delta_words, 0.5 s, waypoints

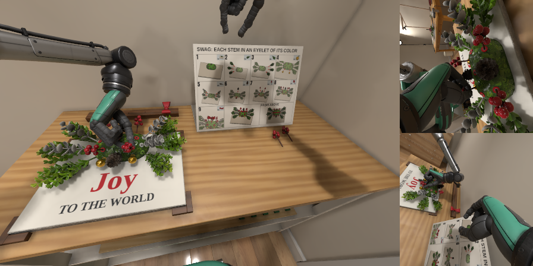R 82 39 397, -9 100 2, -98 -10 19, 12, tips 15 28 125, 15 65 126, 6 44 74, -10 40 66, -21 39 59. L -180 283 231, 52 74 -42, 73 -13 67, 0, tips 15 -37 124, 16 -53 126, 6 -44 68, -10 -41 60, -21 -40 54. Base. Head -10 28. Camera 1163, 3 70 71, 100 -5 0

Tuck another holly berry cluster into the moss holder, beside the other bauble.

R right 0 close 1t500499500i500500500m500500500r500500500l500500499 L left 1 down 4 away 2 tipaway 0 open 1t501496499i501505498m500500500r501500501l500500500 B500500500 E501500
